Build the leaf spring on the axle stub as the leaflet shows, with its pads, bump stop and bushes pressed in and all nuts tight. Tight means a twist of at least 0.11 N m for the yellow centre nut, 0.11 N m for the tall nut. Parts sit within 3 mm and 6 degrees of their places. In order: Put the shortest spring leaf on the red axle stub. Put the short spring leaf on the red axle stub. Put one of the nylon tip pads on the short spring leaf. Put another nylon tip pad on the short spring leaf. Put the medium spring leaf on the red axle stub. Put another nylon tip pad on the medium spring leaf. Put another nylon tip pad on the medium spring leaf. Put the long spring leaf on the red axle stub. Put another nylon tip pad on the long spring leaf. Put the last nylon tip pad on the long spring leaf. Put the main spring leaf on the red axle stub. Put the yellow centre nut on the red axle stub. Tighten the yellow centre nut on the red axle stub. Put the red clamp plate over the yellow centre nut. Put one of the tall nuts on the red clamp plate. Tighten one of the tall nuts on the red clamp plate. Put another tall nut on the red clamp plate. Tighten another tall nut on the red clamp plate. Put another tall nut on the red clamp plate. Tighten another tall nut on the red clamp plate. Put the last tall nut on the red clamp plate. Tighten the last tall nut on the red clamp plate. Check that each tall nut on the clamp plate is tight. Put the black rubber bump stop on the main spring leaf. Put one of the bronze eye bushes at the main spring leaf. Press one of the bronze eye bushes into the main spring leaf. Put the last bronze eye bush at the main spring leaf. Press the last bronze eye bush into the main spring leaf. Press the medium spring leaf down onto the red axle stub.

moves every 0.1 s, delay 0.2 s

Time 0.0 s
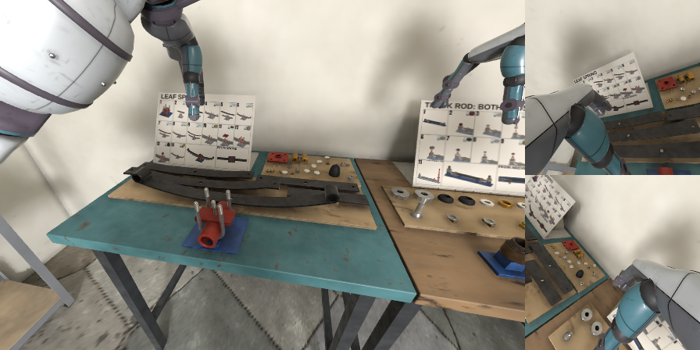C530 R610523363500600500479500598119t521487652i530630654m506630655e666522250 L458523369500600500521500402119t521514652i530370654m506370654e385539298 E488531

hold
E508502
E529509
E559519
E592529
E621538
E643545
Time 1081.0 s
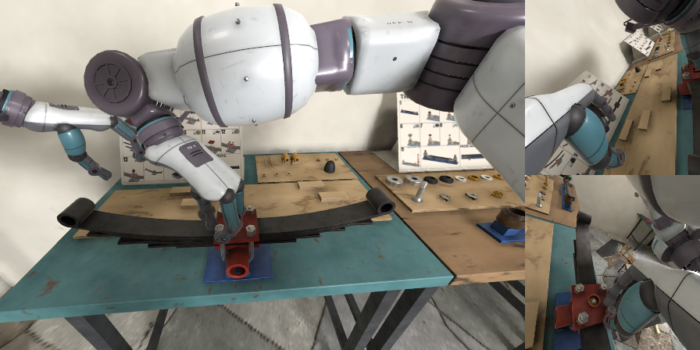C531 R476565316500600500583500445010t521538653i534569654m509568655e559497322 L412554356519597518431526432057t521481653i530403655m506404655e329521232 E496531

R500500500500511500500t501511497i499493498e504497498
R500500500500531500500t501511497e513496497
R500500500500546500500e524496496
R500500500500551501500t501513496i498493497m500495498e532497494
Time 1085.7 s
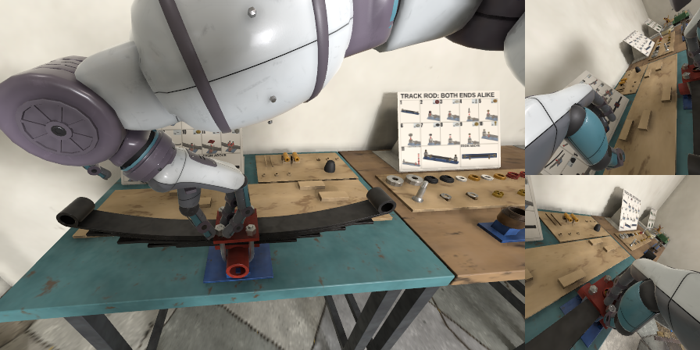C531 R476565316500600500590500544011t521539653i534572655m508569654e558480314 L412553356519597518431526432057t521481653i530403655m506404655e329521232 E496531

Rt501500500i500504500m501503500
R500501500t500502500i500501500
Rt500503500i500500501
R500500500
R500499500500497500500i500500501
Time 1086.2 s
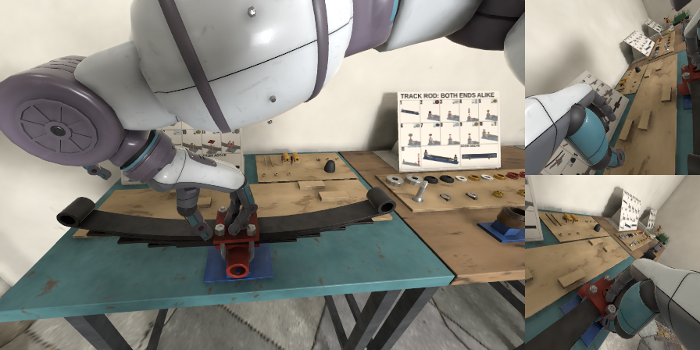C531 R476565316500600500590500544024t521535653i533579654m509580654e558480314 L412553356519596518431526432057t521481653i530403655m506404655e329521232 E496531

R500498500500480501500e513498498
R501498500500459501500
R502498500500447500500e543505496
R502499500500445500500
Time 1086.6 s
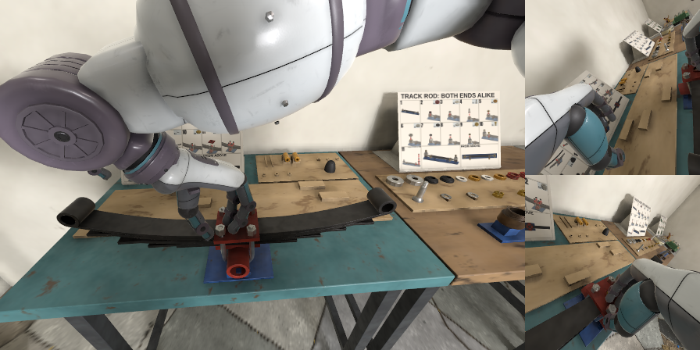C531 R476565316500600500580500561022t521537653i533579655m509580654e560480314 L412554356519596518431526432057t521481653i530403655m506404655e329522232 E496531

R501499500500445501500e560517494
R501499500500445501500
R501500499500446502500e567530490
R501500500500448502500
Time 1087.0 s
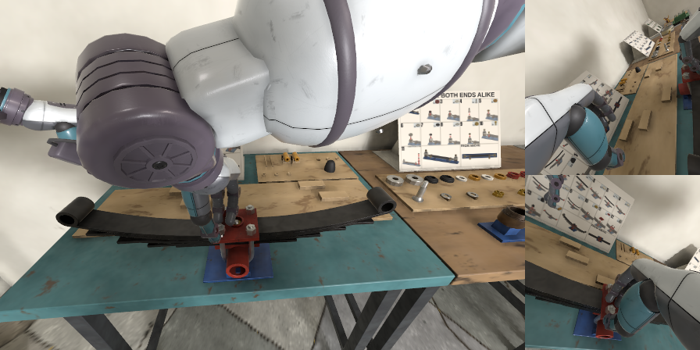C531 R476564316501600499512501599022t521537653i533579655m509580654e579483312 L412553356519596519431526432057t521481653i530403655m506404655e329521232 E496531

R501500500500451502500e557535488
R501500501500455502500
R500501501499457502500e537530490
R500501500499460502500
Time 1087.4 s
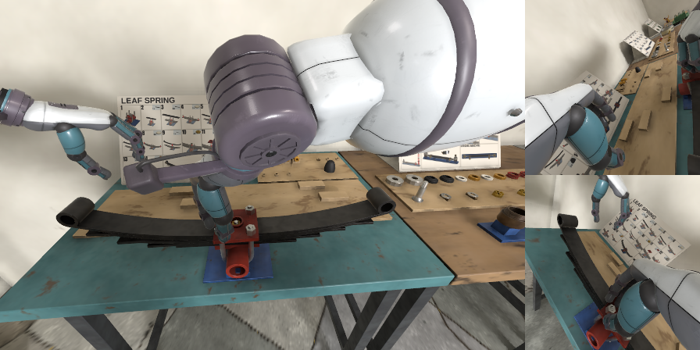C531 R476564316502600500443501582022t521537653i533579655m509580654e603496308 L412553356519596519431526432057t521481653i530403655m506404655e328522232 E496531

R500500501499462502500
R500500501499463501500
R500500501499463501500
R500501501499463501500e497526509 Le500501500
